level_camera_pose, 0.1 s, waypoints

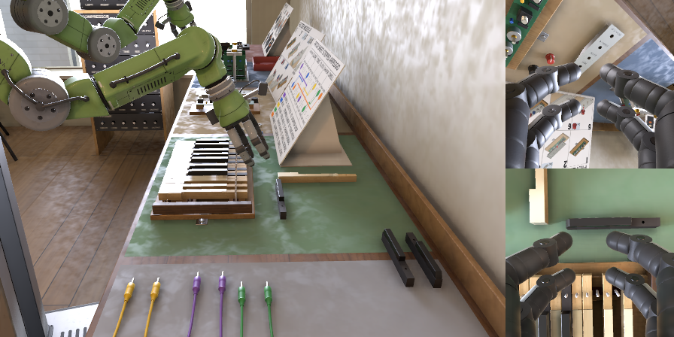R 8 378 904, 46 89 0, 3 -1 -100, 28, tips 19 -22 147, 18 22 147, -18 22 147, -18 -22 146. L -218 247 1578, 19 85 49, -66 -26 70, 15, tips 19 16 146, 18 -16 146, -18 -16 146, -18 15 146. Base. Camera 486, 0 42 91, 100 0 0
R502595476546589500503499400028t500500500i500500500m500500500r500500500 L446562644519585549434474570015t500500500i500500500m500500500r500500500 B500500500

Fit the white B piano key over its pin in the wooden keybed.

R519595486549587501503500400028i500499500 L445562644519585549434474570015t500499500i500501500m500501500r500499499
